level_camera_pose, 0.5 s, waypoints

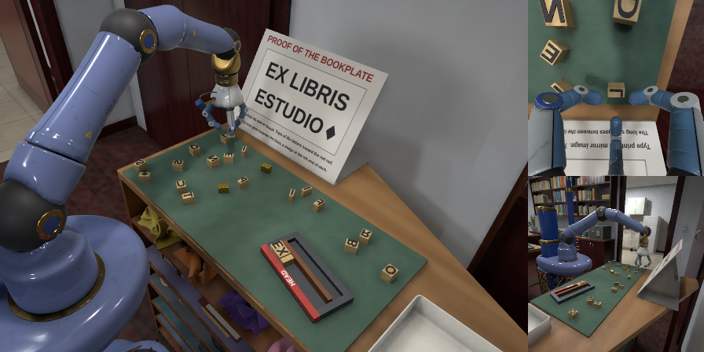R -82 598 960, 0 100 0, -25 0 97, 40, tips 0 -28 132, 24 14 133, -24 14 133. Base. Camera 642, 2 62 78, 100 -4 0
R479650490500600500475500597040t500500500i500500500m500500500 B500500500

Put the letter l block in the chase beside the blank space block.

R480654490500600500474500597029t500507500i496497500m504497500
